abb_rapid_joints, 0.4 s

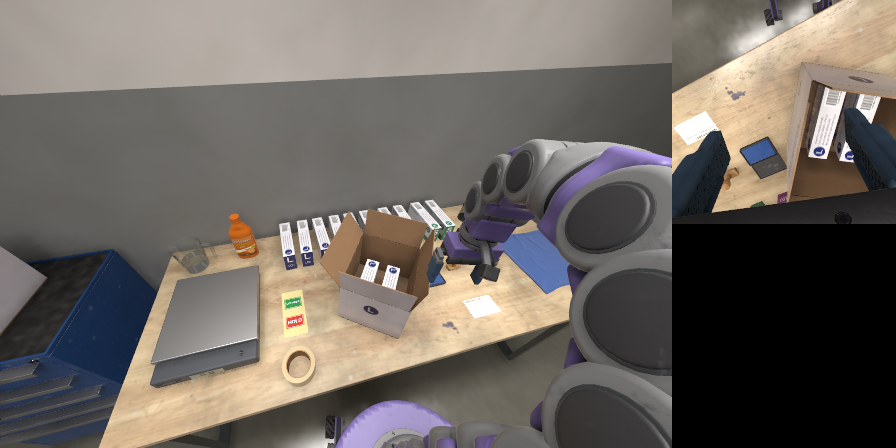R joints 13 0 6 25 -12 27 -11, 378 -118 431, 0 0 -100, 0 100 0, 94. Torso joints 205. Base. Head 3 42. Camera 55 144 880, 74 4 -68, 5 -100 0
MoveAbsJ [13.0,0.3,5.7,25.0,-11.6,26.5,-11.3], vmax, fine, tool0;
g_MoveTo 93.7;
Set_torso [205.0];
Set_base [0.0,0.0,0.0];
Set_head [2.9,42.4];

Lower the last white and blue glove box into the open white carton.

Stop;
